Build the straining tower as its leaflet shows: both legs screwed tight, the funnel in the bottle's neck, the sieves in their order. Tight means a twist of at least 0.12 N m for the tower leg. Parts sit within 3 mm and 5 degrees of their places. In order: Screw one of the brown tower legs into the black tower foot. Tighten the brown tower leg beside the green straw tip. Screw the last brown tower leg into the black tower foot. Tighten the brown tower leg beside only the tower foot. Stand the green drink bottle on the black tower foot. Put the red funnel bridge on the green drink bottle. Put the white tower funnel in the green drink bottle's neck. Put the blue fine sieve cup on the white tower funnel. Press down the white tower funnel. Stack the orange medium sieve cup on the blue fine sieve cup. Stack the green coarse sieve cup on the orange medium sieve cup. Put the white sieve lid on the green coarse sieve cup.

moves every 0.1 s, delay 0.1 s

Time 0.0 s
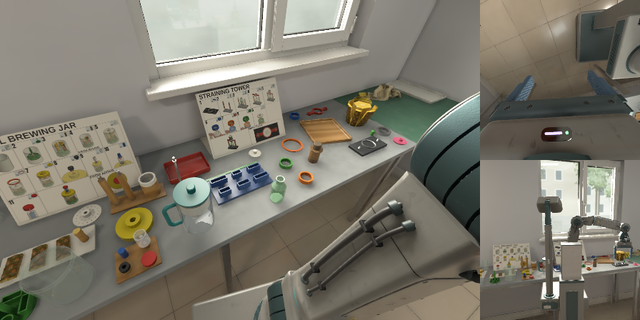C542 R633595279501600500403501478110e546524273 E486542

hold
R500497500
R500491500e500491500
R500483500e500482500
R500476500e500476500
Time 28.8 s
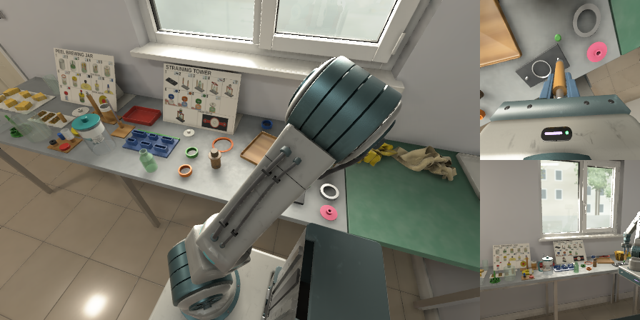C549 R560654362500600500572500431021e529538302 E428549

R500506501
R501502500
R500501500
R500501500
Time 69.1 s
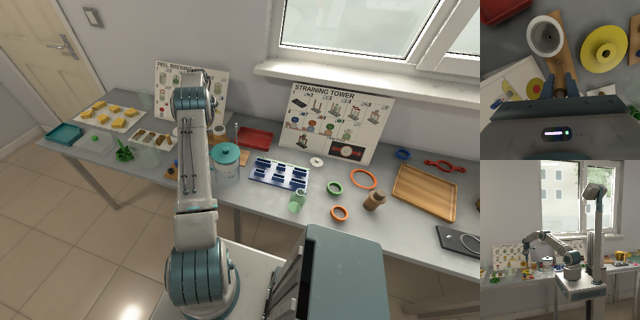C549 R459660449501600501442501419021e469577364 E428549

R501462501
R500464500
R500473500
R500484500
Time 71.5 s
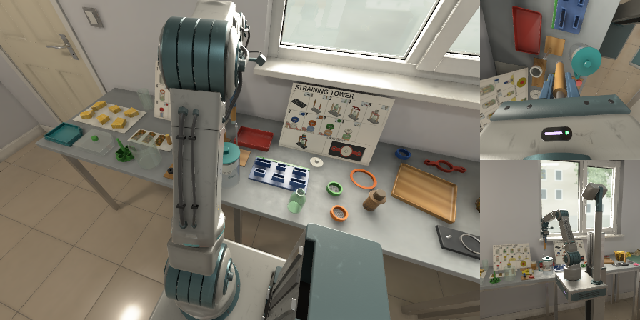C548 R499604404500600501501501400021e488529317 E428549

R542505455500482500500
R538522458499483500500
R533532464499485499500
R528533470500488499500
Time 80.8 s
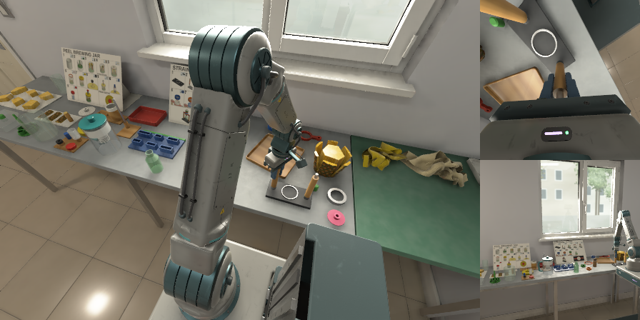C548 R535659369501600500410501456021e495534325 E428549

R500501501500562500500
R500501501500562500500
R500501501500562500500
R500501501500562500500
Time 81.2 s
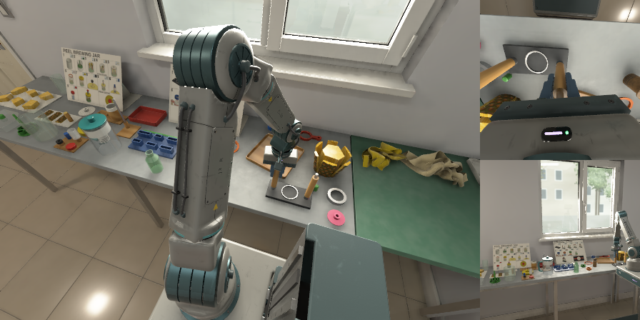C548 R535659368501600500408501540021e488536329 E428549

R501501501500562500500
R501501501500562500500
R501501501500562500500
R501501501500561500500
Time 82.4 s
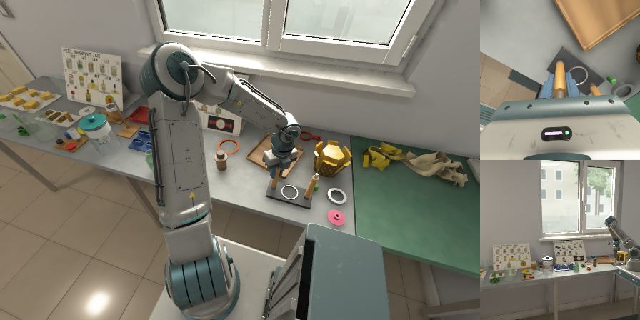C548 R534659369499600500599501515021e465551346 E428549

R501501500500562500500
R501501500500561500500
R501501500500561500500
R501501500500560500500
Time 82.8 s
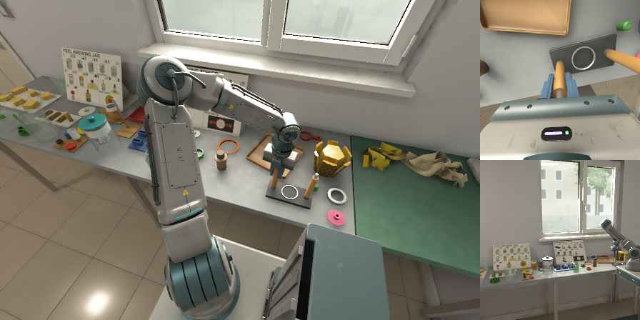C548 R535659369499600501576501435021e459559352 E428549

R501501500500549500500
R500501500500535500500
R500501500500519500500
hold
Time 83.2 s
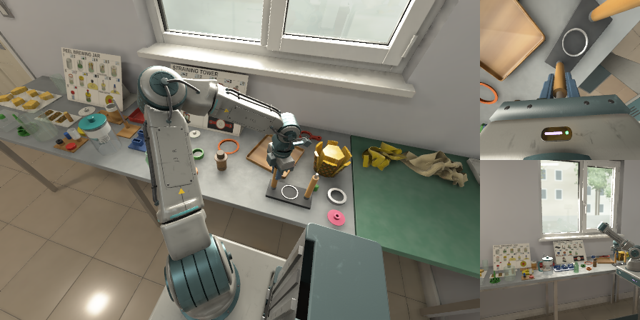C548 R535659369500600501529501404021e456564354 E428549

hold
hold
hold
R500501500500500500514
R500501500500500500513
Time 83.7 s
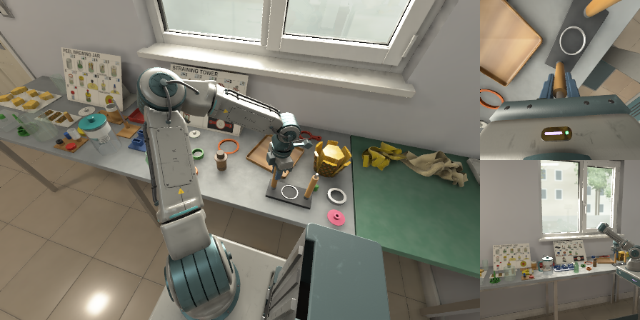C548 R535659369500600501522501403030e455564355 E428549

hold
hold
R500500500500494500500
R500500500500482500500
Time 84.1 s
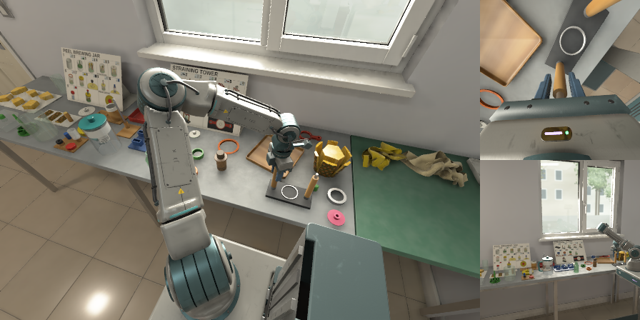C548 R535660369500600501525501403034e456564355 E428549

R500499500500466500500
R500499500500451500500
R500499500500441500500e513481489
R500500499500438500500
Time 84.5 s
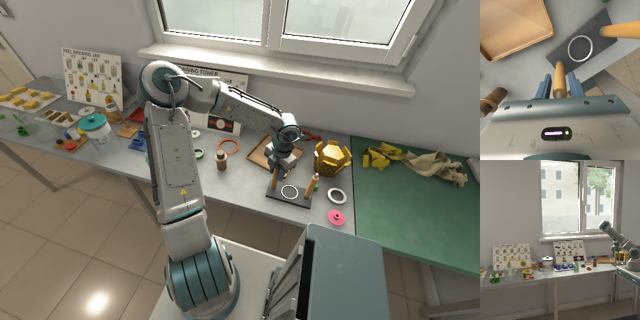C548 R535660369499600501577501436034e460558351 E428549

R500500499500437500500
R501500500500437500500
R501499500500438500500
R500499500500438500500
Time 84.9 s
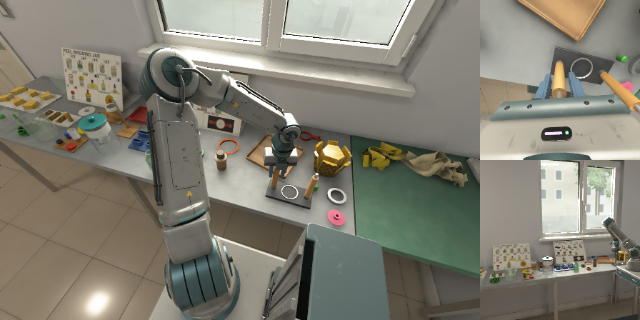C548 R535660369499600500598501518034e467549345 E428549

R499499500500438500500
R500499500500437500500
R500499500500437500500
R500499500500437500500
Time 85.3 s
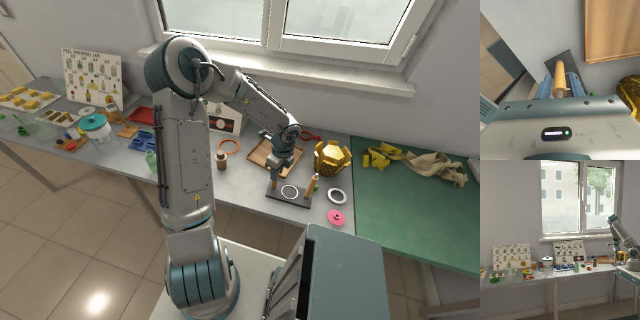C548 R535659369500600499548500588034e475542338 E428549

R499500500500438500500
R499500500500438500500
R500500500500438500500
R500499500500438500500
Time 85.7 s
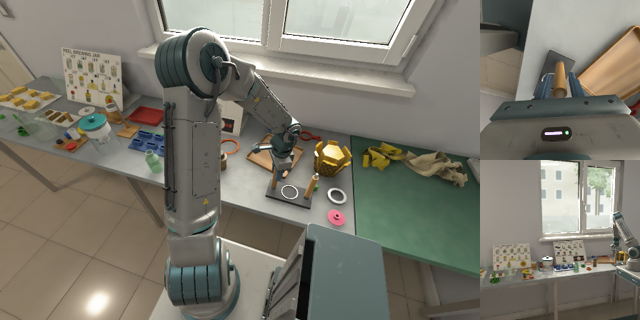C548 R535659368500600500463500593034e483538332 E428549

R500499500500437500500
R500499500500437500500
R500500500500438500500
R500500500500438500500
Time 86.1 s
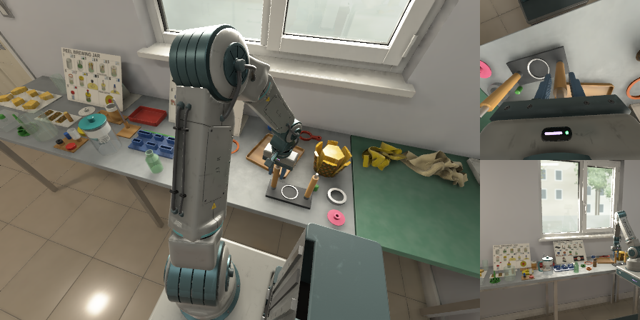C548 R535659369501600500405501531034e491535327 E428549

R500500499500438500500
R500499499500437500500
R500500500500437500500
R500500501500438500500
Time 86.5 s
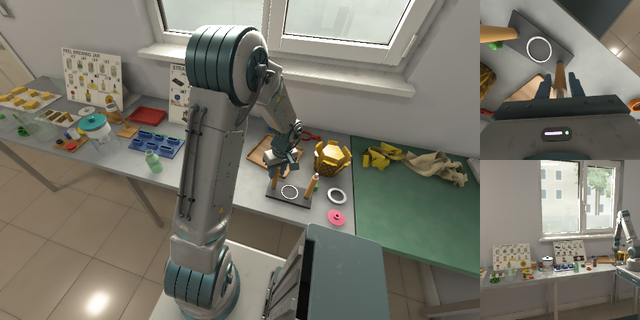C548 R535659369500600501416501446034e497534323 E428549

R500500500500438500500
R499500499500438500500
R499500499500437500500
R500500500500437500500
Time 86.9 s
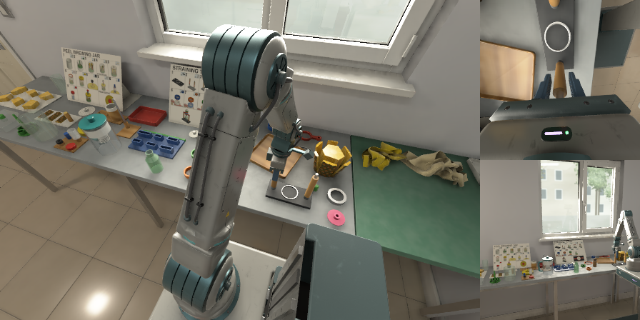C548 R535659369500600500488500401034e503533320 E428549

R501500500500438500500
R500500500500438500500
R500500500500445500500
R500500500500458500500e516501491
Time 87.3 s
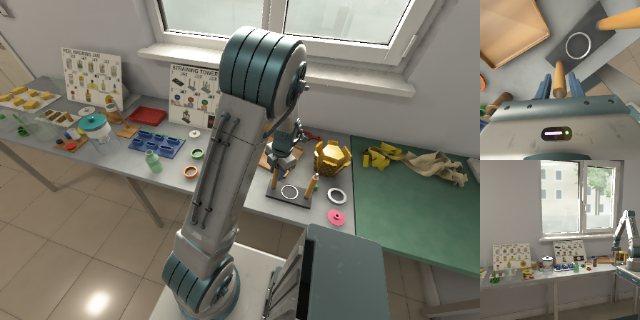C548 R535659369500600500567500425034e508534317 E428549

R500500500500474500500e515501491
R500500500500488500500
hold
hold
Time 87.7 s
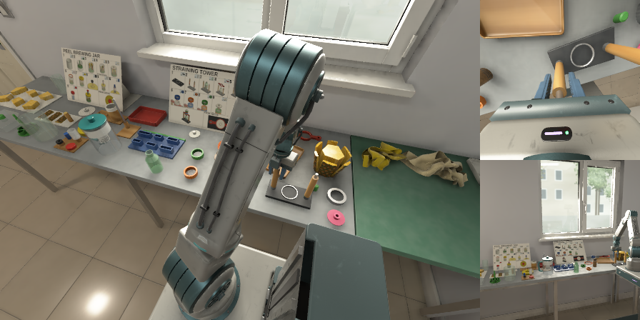C548 R535659369500600500583500444034e512534314 E428549

hold
R500500500501501500466
hold
R500500500500500500500
hold
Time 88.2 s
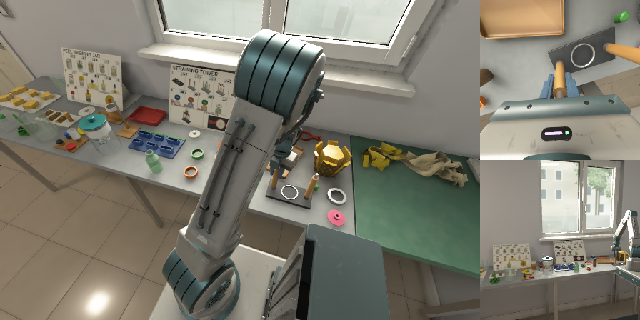C548 R535659369500600501582500443021e512534314 E428549

R500500500500506500500e502500499
R500500500500518500500e502500499
R500500500500534500500e497500502
R499500500500549501500
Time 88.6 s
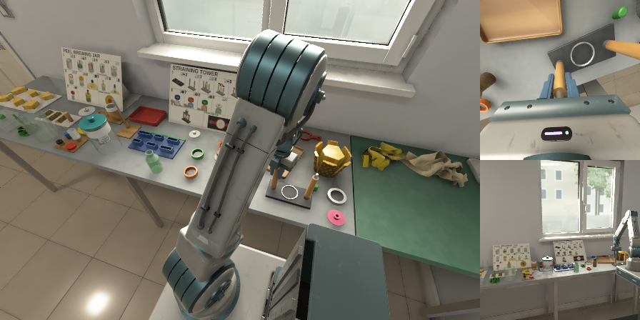C548 R535659369500600501572501431021e512534314 E428549

R499500500500558501500
R499500500500561501500
R499500500500562501500
R500500500500562501500
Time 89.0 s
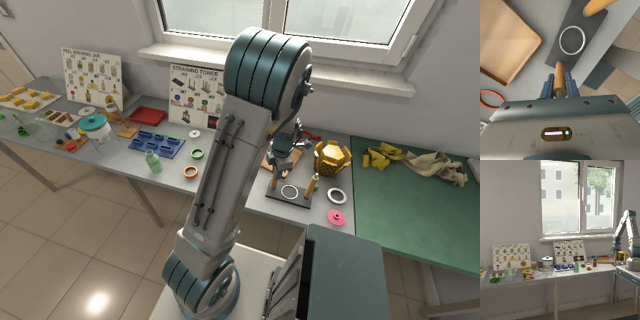C548 R535659369500600501500501400021e506533318 E428549

R500500500500562501500
R499500500500562501500
R499500500500563501500
R500500500500563501500
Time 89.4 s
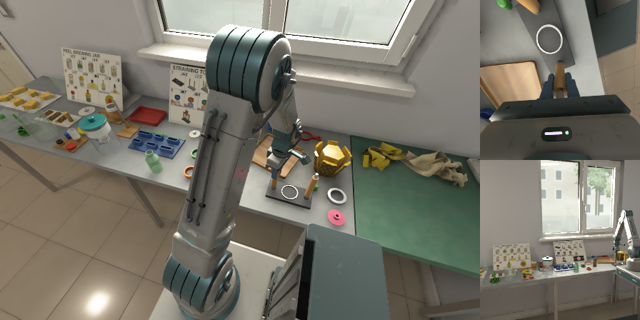C548 R535659369500600501423501436021e501533321 E428549

R500500500500562501500
R500500500500562500500
R500500500500562500500
R500500500500562500500
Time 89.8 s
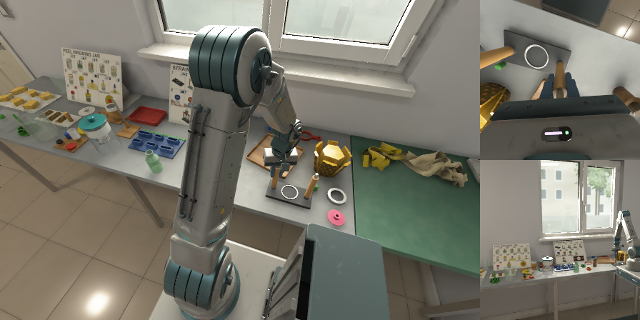C548 R535659368501600500402501519021e494534325 E428549

R500500500500562500500
R500500500500562500500
R501500500500562500500
R501500500500562500500
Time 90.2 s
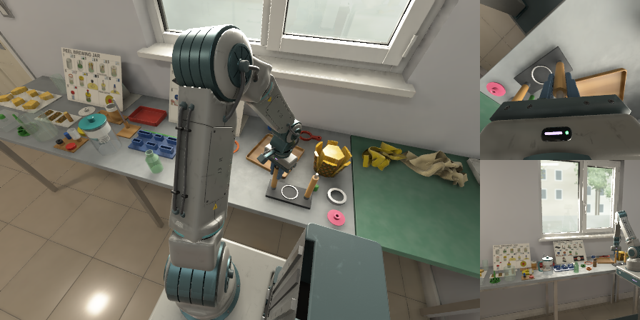C548 R535659368500600500451501587021e488536330 E428549

R501500500500562500500
R501500500500562500500
R501500500500562500500e484507511
R500500500500563500500
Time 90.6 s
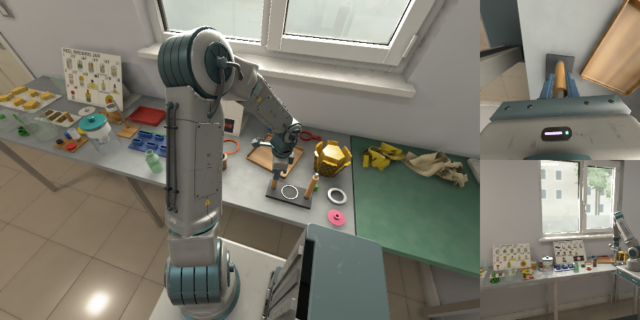C548 R534659368500600499536501593021e481539335 E428549

R500500500500562500500
R501500500500562500500
R501500500500562500500
R501500500500562500500
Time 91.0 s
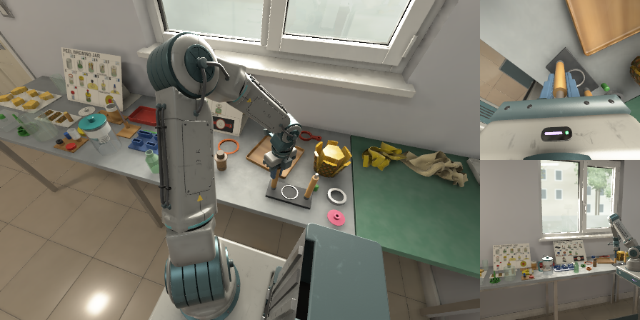C548 R534660369499600500591501542021e475543339 E428549

R501500500500562500500
R501500499500562500500
R500500499500562500500e476525519
R500500499499562500500
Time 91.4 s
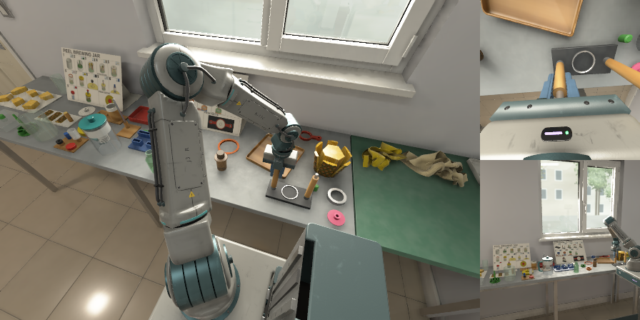C548 R535660369499600501585501448021e464552347 E428549

R500500499499555500500
R500500499500542500500
R500500499500526500500
R500500499499512500500
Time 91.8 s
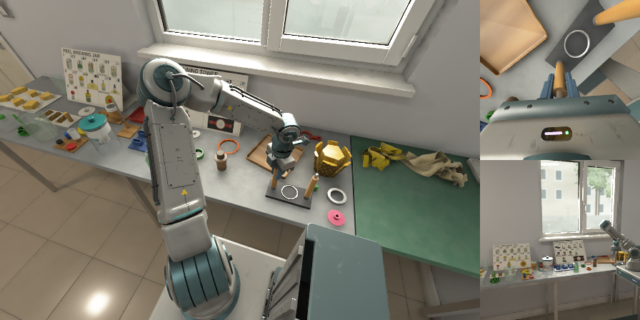C549 R535660369500600501532501405021e459559352 E428549

hold
hold
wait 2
R500500499500500500514
R500500499500500500513
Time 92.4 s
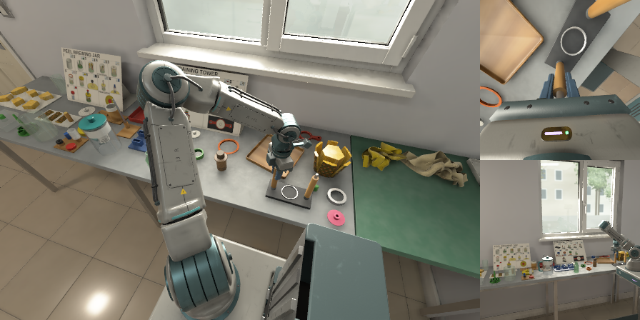C548 R535660369500600501526501404021e458559352 E428549

hold
hold
R500500501499493500500
R500500501500482500500
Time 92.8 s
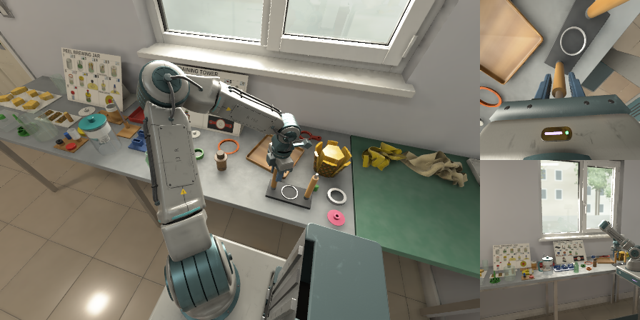C548 R535660369500600501527501404034e459559352 E428549

R500500501500466500500
R500500499500451500500
R500499499500441500500
R500499500500438500500
